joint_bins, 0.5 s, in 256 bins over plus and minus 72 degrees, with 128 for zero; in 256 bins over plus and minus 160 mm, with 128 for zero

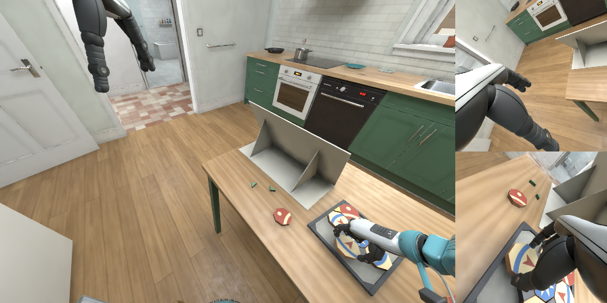R joints 3 86 -25 129 62 -33 8, 367 -304 43, 0 0 -100, 77 63 0, 36, tips 16 12 124, 15 81 125, 6 45 63. L joints 123 50 -56 114 92 -115 61, 401 236 469, 0 0 -100, -100 0 0, 96, tips 15 12 123, 21 -106 124, 4 -106 125. Torso joints 298. Base. Camera 154 16 540, 73 14 -67, 19 -98 0

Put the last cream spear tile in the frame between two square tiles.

128 124 127 124 129 128 122 56 127 127 128 128 128 128 128 128 128 128 128 128 128 128 128 128 255 128 128 128 128 128 128 128 128 128 128 128 128 128
